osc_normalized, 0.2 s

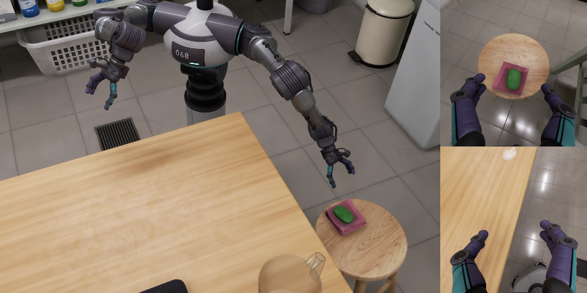R 473 -72 971, 60 -29 -74, -44 -90 0, 65, tips 0 -38 96, 8 38 97, -8 38 97. L 202 548 626, 30 60 -75, 89 -45 -1, 70, tips 0 41 96, 8 -40 97, -8 -40 97. Camera 1157 543 1784, -61 -25 -75, -39 92 0

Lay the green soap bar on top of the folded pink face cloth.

[0.000, 0.000, 0.000, 0.000, 0.000, 0.000, -0.57, 0.000, 0.000, 0.000, 0.000, 0.000, 0.000, 0.000, 0.000, 0.000, -0.006, -0.014, 0.039, 0.000, 0.000, 0.000, -1.00, 0.000, 0.037, 0.000, 0.000, -0.034, 0.000, 0.000, -0.034, 0.000]
